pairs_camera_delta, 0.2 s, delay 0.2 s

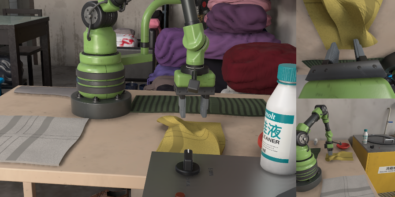R 114 32 992, -1 95 30, -100 1 -5, 42. Camera 1110, 1 -96 -28

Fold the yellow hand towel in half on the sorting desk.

position x=+6 y=+24 z=+6 rotation rx=-0.9 ry=+0.8 rz=+3.1
